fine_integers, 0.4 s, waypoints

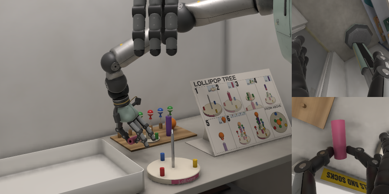R 598 -329 76, -16 -20 -97, -91 41 6, 19, tips 0 -20 144, 23 79 145, 0 17 146, -23 77 145. L 390 402 506, 0 0 -100, 0 -100 0, 126, tips 0 76 145, 23 -74 147, 0 -74 147, -23 -74 147. Base. Camera 315 1023 562, 16 -96 -23, -99 -15 -4
59833,-32944,7596,15808,-24280,1156,1897,0,-1980,14410,2303,7885,14477,0,1687,14568,-2303,7704,14503,38951,40226,50604,31399,-1,-33,12610,0,7573,14486,2303,-7409,14653,0,-7410,14652,-2303,-7410,14652,0,0,0

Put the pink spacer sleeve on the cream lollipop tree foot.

58888,-32235,11422,16394,-24319,802,392,0,-1156,14106,2303,7721,14466,0,449,14089,-2303,7713,14495,38977,40233,50592,31404,-1,-17,12610,0,7573,14486,2303,-7409,14653,0,-7410,14652,-2303,-7410,14652,1,-3,3
